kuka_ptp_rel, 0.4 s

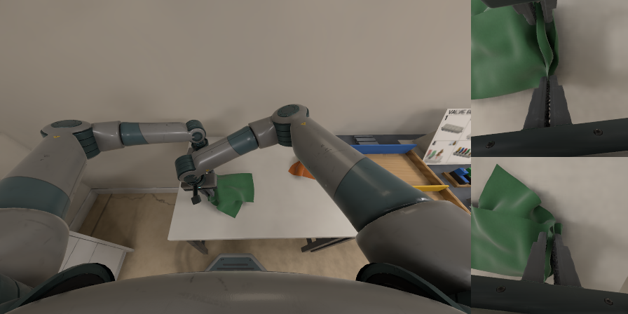R joints 78 -6 -111 99 -110 82 -71, 438 117 49, 12 -13 -98, -2 99 -13, 11. L joints 73 33 -99 100 82 -71 -112, 542 119 51, -12 -14 -98, -2 99 -14, 3. Torso joints 827. Base. Head 0 52. Camera 132 2 716, 61 0 -79, 0 -100 0

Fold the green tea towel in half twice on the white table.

R: PTP_REL {A1 0.02, A2 -0.02, A3 0.02, A4 -0.05, A5 0.10, A6 0.04, A7 -0.12}
R: GRIP(60.5)
L: GRIP(2.0)
